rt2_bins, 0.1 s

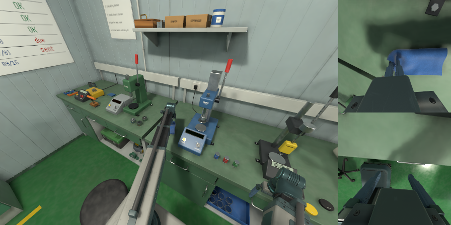R 450 -272 21, 0 0 -100, 0 -100 0, 80. L 747 416 33, 29 11 -95, -88 -35 -32, 6. Camera 38 43 737, 70 40 -59, 49 -87 0

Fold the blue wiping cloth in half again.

0 128 128 128 128 128 128 0 121 125 132 133 118 128 237
